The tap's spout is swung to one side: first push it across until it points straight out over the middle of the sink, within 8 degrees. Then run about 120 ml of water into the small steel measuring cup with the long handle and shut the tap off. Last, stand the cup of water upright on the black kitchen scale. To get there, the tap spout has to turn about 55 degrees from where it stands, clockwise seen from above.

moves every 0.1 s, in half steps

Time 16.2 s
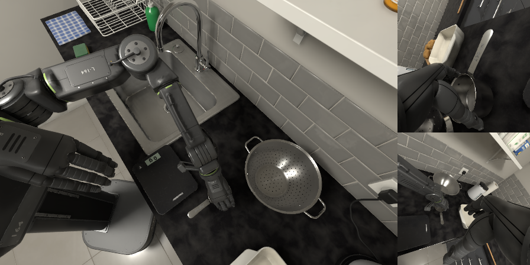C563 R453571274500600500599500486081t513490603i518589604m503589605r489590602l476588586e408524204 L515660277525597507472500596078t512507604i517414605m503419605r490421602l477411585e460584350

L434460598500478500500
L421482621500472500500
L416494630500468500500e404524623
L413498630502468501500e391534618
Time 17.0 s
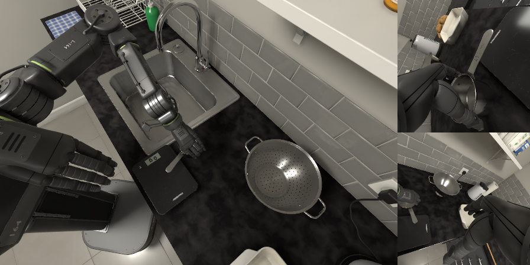C563 R452571274500600500599500486081t513490603i518589604m503589605r489590602l476588586e408523203 L489654319521597515441501581079t512508604i518414605m503419605r490420602l476410584e424590389

L412498632502468501500r500501501l500502501
L414498633502468501500
L414498633502468501500
L417502632501466503500t500483503r500502500l500499499
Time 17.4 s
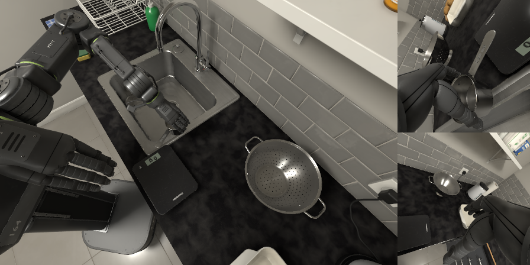C563 R452571274500600500599500486081t513490603i518589604m503589605r489590602l476588586e408523203 L476654340519597518428501570077t512507604i518415605m504418605r490420603l477412585e392598396

L421512632501466503500t500481503i499509502m500515500e343530481
L433528632502464501500e368522474
L447548631502460501500e403520473
L465568625502458501500i500507501m501513499r500502500l500499500e440514480
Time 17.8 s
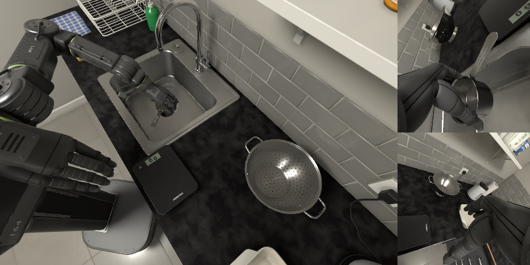C563 R452571274500600500599500486081t513490603i518589604m503589605r489590602l476588586e408524203 L463658366514597522414501551076t512508604i517418606m503419606r489421602l477411584e368602392

L480586615502458501500e475520488
L492598605502458501500e498528495
L499602600502458501500i499505501r500502500l500502501e513536498
L501602592502462501500e522544498
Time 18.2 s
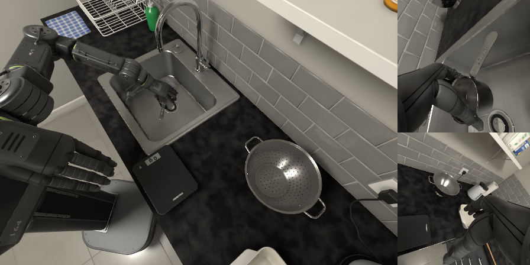C563 R452571274500600500599500486081t513490603i518589604m503589605r489590602l476588586e408524203 L460675385507597524404500528076t512507604i518419606m503419606r489421602l477410585e366606391

L500598582503468499500e524544498
L500586566503478499500e524540498
L498570549503484499500t499480503m501514499r500503500l500499499e536512506
L497554542504488500500e562462523
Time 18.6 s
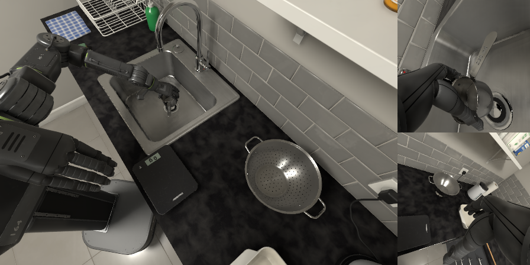C563 R452571274500600500599500486081t513490603i518589604m503589605r489590602l476588586e408524203 L461691398503597525401500512076t512507604i517418606m503419606r489421602l477412585e371613391

L498548533503490499500e598422534
L499548527e620414531
L498552520e621438517
L498554520497498501500e614468504
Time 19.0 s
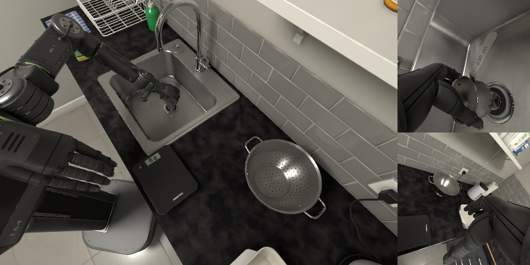C563 R452571274500600500599500486081t513490603i518589604m503589605r489590602l476588586e408524203 L461700404502596527400500508075t512506604i517418606m503419606r489422602l477411584e388600396

L498554520497496501500e603490496
L498542515
L498524508
hold
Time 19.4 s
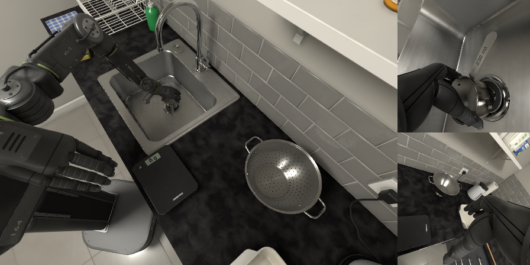C563 R452571274500600500599500486081t513490603i518589604m503589605r489590602l476588586e408524203 L460707407501597526400500507075t512506604i517418606m503419606r489422602l477411584e403599395

Lt498482502i500504501r501504501
hold
hold
L499496497r500502500
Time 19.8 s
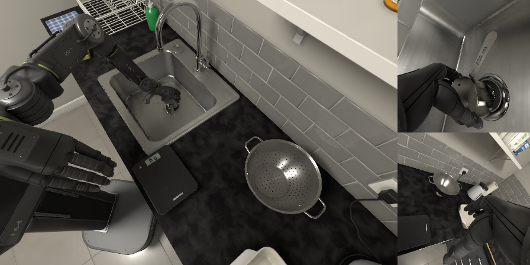C563 R452571274500600500599500486081t513490603i518589604m503589605r489590602l476588586e408524203 L460708407501597526400500506074t512506604i517418606m504419606r490422603l477411584e403599395

hold
L499500497
L498504499
L498508499
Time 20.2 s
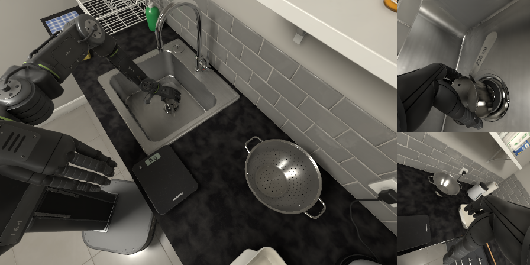C563 R452571274500600500599500486081t513490603i518589604m503589605r489590602l476588586e408524203 L460709407501597526400500506074t512506604i517418606m504419606r490422603l477411584e404599395

L499508497
L498496499
hold
L498496499t501483503r500503500
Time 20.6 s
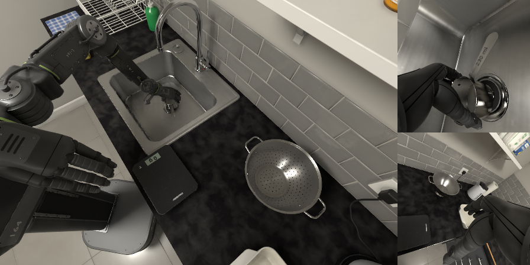C563 R452571274500600500599500486081t513490603i518589604m503589605r489590602l476588586e408524203 L461709407501597526400499506074t511506604i517418606m504420606r489422603l477411584e405599395

hold
L497496496
hold
Lt502482503i499503501m500512500
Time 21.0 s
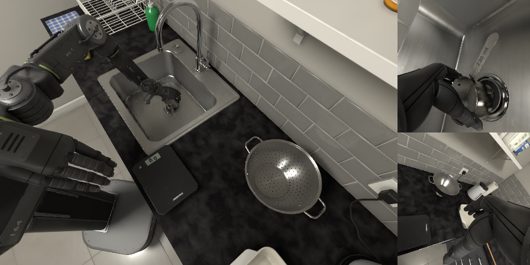C563 R452571274500600500599500486081t513490603i518589604m503589605r489590602l476588586e408524203 L460709407501597526400500506075t511507604i517418606m504420606r489422602l477411584e405599395

Lt501492502i500501500m500506500r500501500
Lt499500500i500501500m501500500r500499500
Lt499501500i500502501m500499500l500499499
Lt499500500i500501500m500498500r500498500l500498499
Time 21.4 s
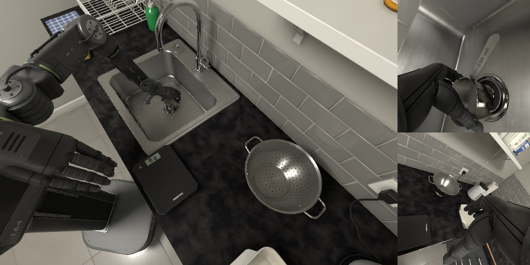C563 R452571274500600500599500486081t513490603i518589604m503589605r489590602l476588586e408524203 L461709407501597526400500506080t510511603i518417606m504419606r489421602l477411584e405599395

Lt500499501i500498500m500497500r500497500l500497498
Lt500501500i500497499m500496500r500496500l500496497
Lt501508496i500489495m500488497r500487498l500492494
Lt502511494i500487493m500488496r500486496
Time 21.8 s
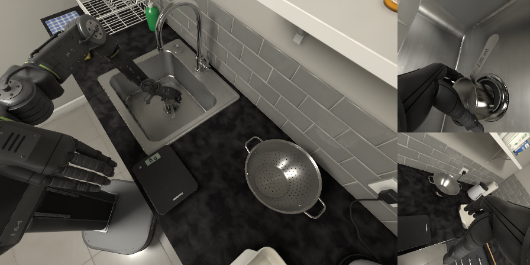C563 R452571274500600500599500486081t513490603i518589604m503589605r489590602l476588586e408524203 L461709407501597526400500506080t511515601i518412604m503411605r489412602l476403579e405599395

Lt502508495i500485492r500488497l500496497
Lt501501499i500493496l500501501
Li500497498r500498499l500503502
Lt500497501l500503503
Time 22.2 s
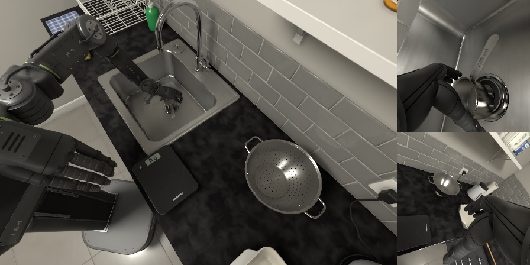C563 R452571274500600500599500486081t513490603i518589604m503589605r489590602l476588586e408524203 L461709407501597526400500506080t512518600i517405602m503405602r489404599l476404579e405599395

Ll500503503
Lt501499501
Ll500502502
hold
L497484498t500499500
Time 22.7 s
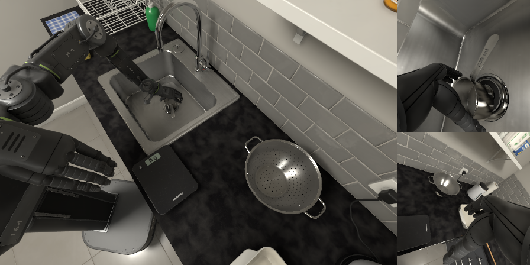C563 R452571274500600500599500486081t513490603i518589604m503589605r489590602l476588586e408524203 L461709407501597526400500506080t513517600i517406602m503405602r489404599l476406582e405599395

L494464494
Re501500503 L494436485501496498500e435472510
Re501500503 L497408473502492497500e432452508
L508392452505484496500
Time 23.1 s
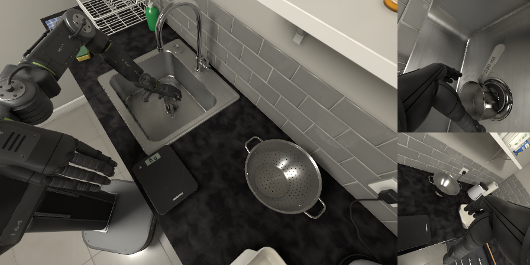C563 R452571274500600500599500486081t513490603i518589604m503589605r489590602l476588586e408524203 L460700405502597526400501504080t513516600i517406602m503405602r489404599l476406582e395595396

L521392425508474493500
L531400403508466493500
L534404393509462491500
L540400403509460491500
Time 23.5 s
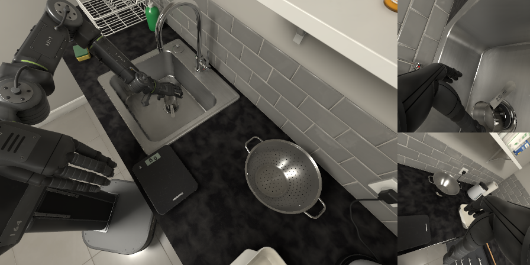C563 R452571274500600500599500486081t513490603i518589604m503589605r489590602l476588586e408524203 L465682391501595531401505486080t513516600i517406602m503405602r489404599l476406582e391589396

L548392419510460490500
L558384450510462490500
L568378481509464491500
L576376512509468491500
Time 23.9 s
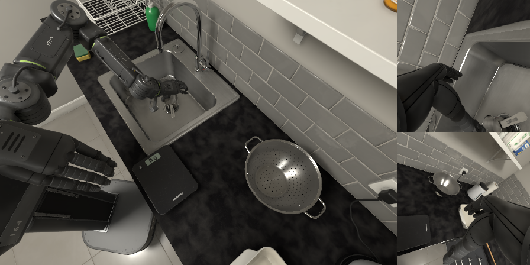C563 R452571274500600500599500486081t513490603i518589604m503589605r489590602l476588586e408524203 L474663381498593536407512464080t513516600i517406602m503405602r489404599l476406582e397591396

L579376531508472493500
L563396535507478495500
L543428526505484496500
Re501500503 L525456516505490496500e520488497
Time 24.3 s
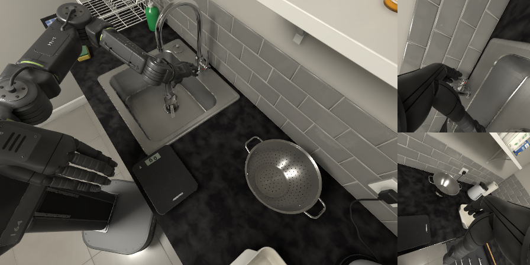C563 R452571274500600500599500486081t513490603i518589604m503589605r489590602l476588586e408524203 L486644387495592539414516452080t513516600i517406602m503405602r489404599l476406582e403592395

Re501500503 L516470512e518478496
Re501500503 L515474511504494497500e518472496
L517470510502494497500e517472494
L517470510502494497500e516478495
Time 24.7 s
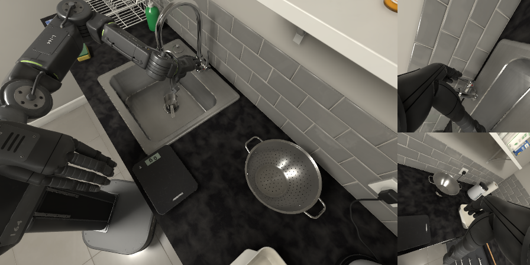C563 R452571274500600500599500486081t513490603i518589604m503589605r489590602l476588586e408524203 L489640389495591540416518448080t513516600i517406602m503405602r489404599l476406582e406588395

L517472510501496498500e517474494
L517472510501496498500e517476494
L527468529502492497500e521468491
L544458557502490497500e533440482
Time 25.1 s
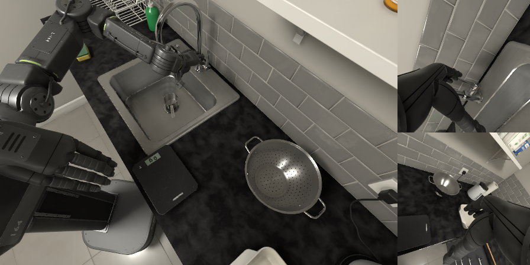C563 R452571274500600500599500486081t513490603i518589604m503589605r489590602l476588586e408524203 L492636391494591541418519446080t513516600i517406602m503405602r489404599l476406582e408583394

L555466581504490497500e541428475
L557480591502494497500e544442474
L547492584502496497500e536470481
L533498569
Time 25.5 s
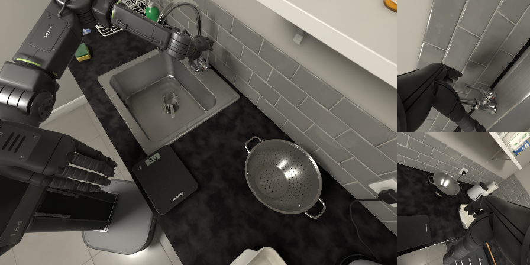C563 R452571274500600500599500486081t513490603i518589604m503589605r489590602l476588586e408524203 L501631405493591541421520442080t513516600i517406602m503405602r489404599l476406582e415573390

L518498546
hold
hold
hold
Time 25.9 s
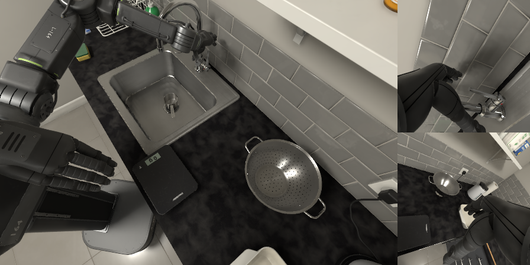C563 R452571274500600500599500486081t513490603i518589604m503589605r489590602l476588586e408524203 L505631413493591541422521441080t513516600i517406602m503405602r489404599l476406582e417573389

L497498498
Li501500500m500501501l500503502
L501504503t500494503i500511503m500507503r500506504l500509506
L504508509t500489504i500516503m500512503r500511504l500513507
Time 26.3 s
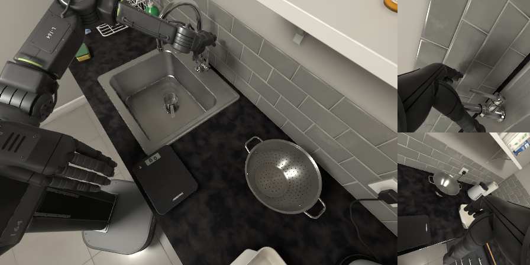C563 R452571274500600500599500486081t513490603i518589604m503589605r489590602l476588586e408524203 L505632413493591541422521441080t513516600i518409604m503406603r489405599l476410584e417573389

L507512513t500489504i500513502m500512502r500512503l500510505
L508514514t500491502i500509499m500510500r500512501l500506503
L507516516i500509499m500512500r500511500
L509516517t500497500i500511500m500512500r500511500l500506502
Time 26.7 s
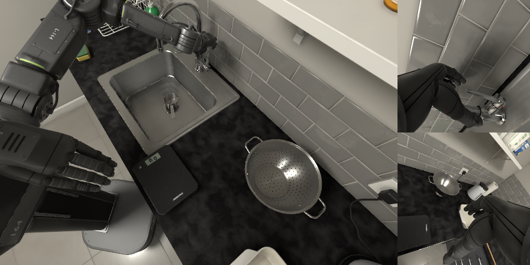C563 R452571274500600500599500486081t513490603i518589604m503589605r489590602l476588586e408524203 L507635416493591541422521441065t513503604i517427605m504423605r489422602l476420590e420574388

L508518518t500498500i500511500m500513500r500511500l501511502
L506522517t500493500i500505500m500511500r500511500
L502528517t500488500i500504500m500505500r500505500l500507501
L502530517t500487500m500504500r500505500l500505500
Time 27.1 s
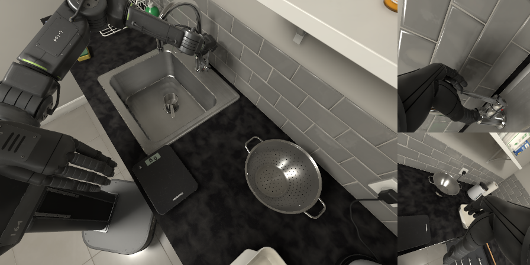C563 R452571274500600500599500486081t513490603i518589604m503589605r489590602l476588586e408524203 L509640420493591541422521441046t513494604i517436605m504435605r489433602l477431592e423574387

L499532518t500488500r500503500
L497530517t500497500i500503500m500503500
L496522511i501500500m500500501
L497510505t499500500i500499500m500499500
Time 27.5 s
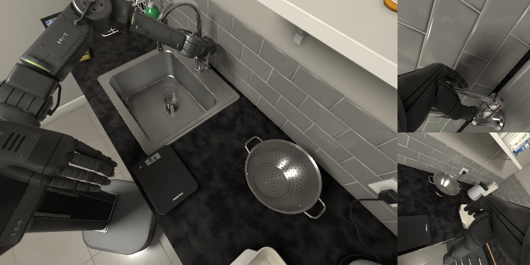C563 R452571274500600500599500486081t513490603i518589604m503589605r489590602l476588586e408524203 L509645423493591541422521441039t513489604i518437605m504437605r489436602l477434592e425576386

Lt500491499i500503499m500501499
Lt500496500i500499500m500500499
Lt500499500i500499500
Lm500499501
Lt500501500
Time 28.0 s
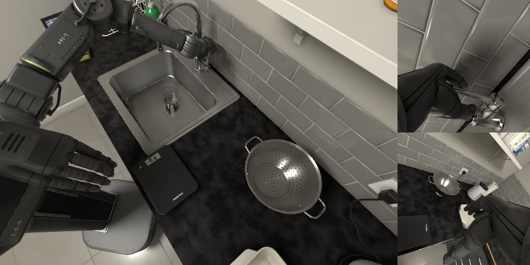C563 R452571274500600500599500486081t513490603i518589604m503589605r489590602l476588586e408524203 L509645423493591541422521441036t512485604i518436605m504436605r489436602l477434592e425577386

hold
L497496498
hold
hold
L497496496
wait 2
Lt500496500i500504500m500504500r500505500l500504500
Lt500495500i500505500m500505500r500506500l500505500
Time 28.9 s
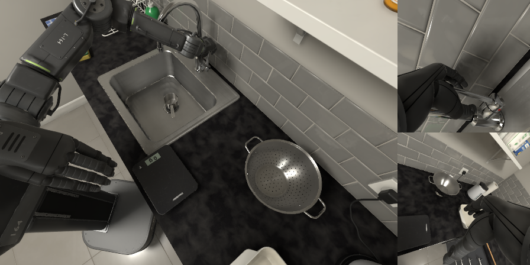C563 R452571274500600500599500486081t513490603i518589604m503589605r489590602l476588586e408524203 L509645423493591541422521441036t512485604i518436605m504436605r489436602l477434592e425577386

Lm500505500l500505500
Lt500496500i500505500m500505500r500506500l500505500
Lt500496500i500505500m500505500r500506500l500505500
Li500505500m500505500r500506500l500505500
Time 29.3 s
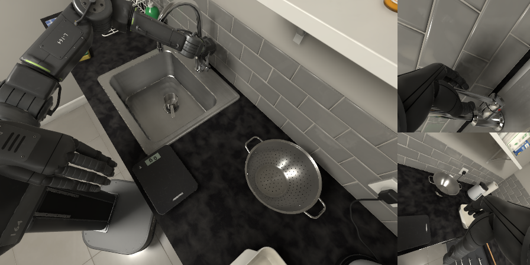C563 R452571274500600500599500486081t513490603i518589604m503589605r489590602l476588586e408524203 L509645423493591541422521441023t513479604i518443605m504443606r489444602l477441592e425577386

Lt500496500i500505500m500506500r500506500l500505500
Lt500496500i500505500m500506500r500506500l500504500
Lt500496500i500505500m500506500r500506500l500505500
Lt500496500i500505500m500506500r500506500l500504500
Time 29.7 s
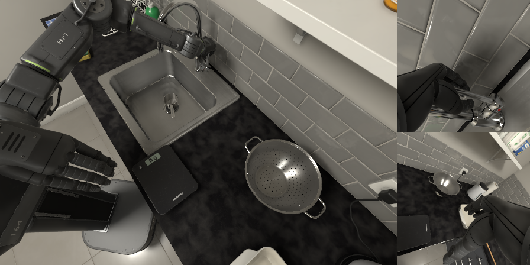C563 R452571274500600500599500486081t513490603i518589604m503589605r489590602l476588586e408524203 L509645423493591541422521441012t513475604i518449605m504450606r489451603l477447592e425577386

Lt500496500m500506500r500506500l500504500
Lt500496500i500500499m500506500l500505500
Lt500495500i500500499
Lt500495500l500505500
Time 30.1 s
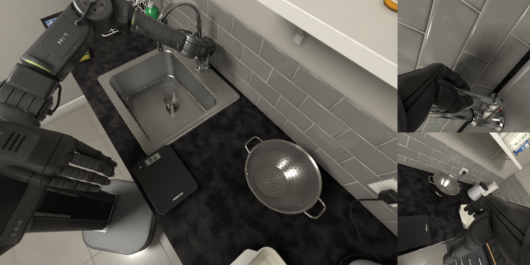C563 R452571274500600500599500486081t513490603i518589604m503589605r489590602l476588586e408524203 L509645423493591541422521441005t513471605i518449605m504457606r489457603l477453592e425577386

Lt501493498i499507499m500502499r500503499l500505500
Lt502486494i499511497m500503497
Lt502489495i499510497m500502498
Lt502487495i500511496m500503498r500502500l500503500
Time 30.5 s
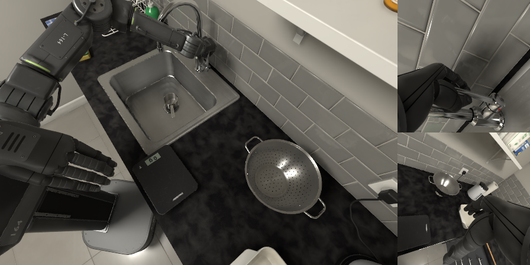C563 R452571274500600500599500486081t513490603i518589604m503589605r489590602l476588586e408524203 L509645423493591541422521441000t512468604i517451606m504460604r489460602l477457592e425577386

hold
Li500511496
L495498497504500497500t503486495i499512496m500502500
L487498490507500492500t504484494i498514495m500503499
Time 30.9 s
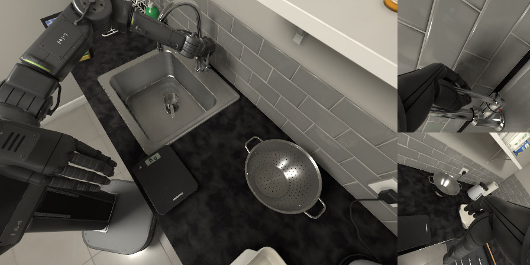C563 R452571274500600500599500486081t513490603i518589604m503589605r489590602l476588586e408524203 L509645423494590542422522442000t511467603i519451606m503460604r489461602l477460592e425577386

L478500483510500487500t504481492i498515494m500504498
L473502478512500484500t505480491i498518493m501505498
L475502479512500484500t505480490i499521491m501505497
L482500483t505480489i499522490
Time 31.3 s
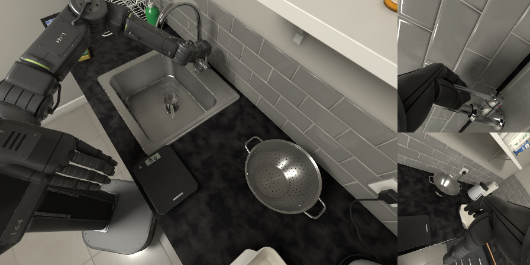C563 R452571275500600500599500486081t513490603i518589604m503589605r489590602l476588586e408524203 L506646421502588548425533443000t513462602i516451606m504461604r489461602l477460592e419580390

Li500523490m500506497r500501500
Lt503480489i500518492
R501500494 Lt503482490
hold
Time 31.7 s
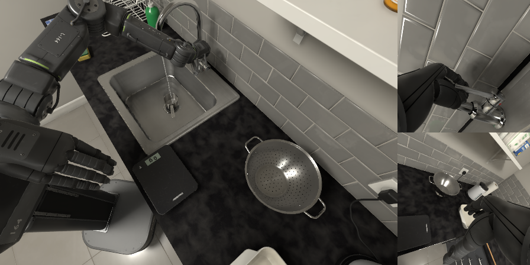C563 R452571275500600500599500486081t513490603i518589604m503589605r489590602l476588586e408524203 L505646421503587549425534443000t512457600i519453606m503463603r489462602l477460592e418581390

R499500493
hold
hold
hold
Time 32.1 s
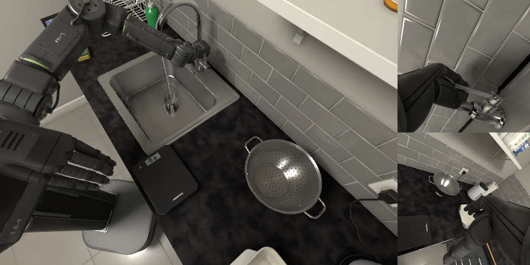C563 R452571275500600500599500486081t513490603i518589604m503589605r489590602l476588586e408524203 L505646421503587549425535443000t512457600i519453606m503463603r489462602l477460592e418581390

R500500496
hold
hold
hold
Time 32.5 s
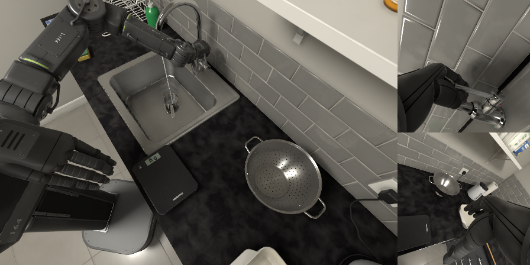C563 R452571275500600500599500486081t513490603i518589604m503589605r489590602l476588586e408524203 L505646421503587549425535443000t512456600i519453606m503463603r489462602l477460592e418581390

hold
hold
hold
hold
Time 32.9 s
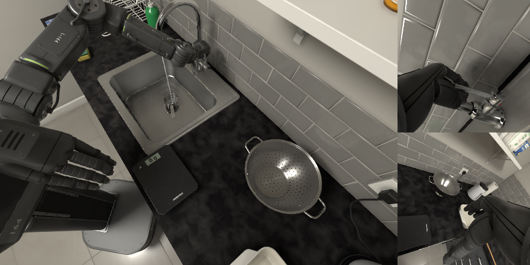C563 R452571275500600500599500486081t513490603i518589604m503589605r489590602l476588586e408524203 L505646421503587549425535443000t512456600i519453606m503463603r489462602l477460592e418581390

hold
hold
hold
hold
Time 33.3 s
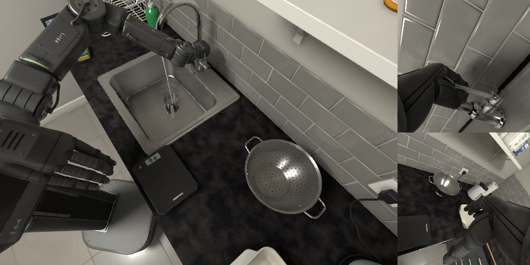C563 R452571275500600500599500486081t513490603i518589604m503589605r489590602l476588586e408524203 L505646421503587549425535443000t512456600i519453606m503463603r489462602l477460592e418581390

hold
hold
hold
hold
